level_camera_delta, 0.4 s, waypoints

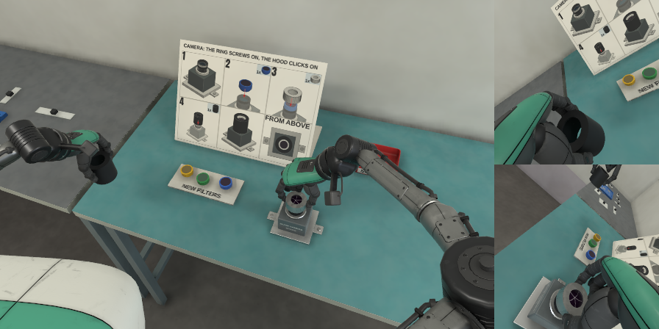R 70 734 500, 0 100 1, -94 0 35, 26, tips 14 19 124, 16 75 125, 7 45 63, -10 43 56, -22 42 51. L -392 664 569, 0 100 0, -18 0 -98, 49, tips 15 -14 124, 23 -79 126, 6 -78 126, -10 -43 56, -22 -42 51. Camera 1636, -5 77 64, 100 6 0

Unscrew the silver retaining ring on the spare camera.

R500498500500438500485t501521495i502477494m500499500r500499500l501500500 L500500500500500500485t503458486i498523495m501520494r500501500l500500500
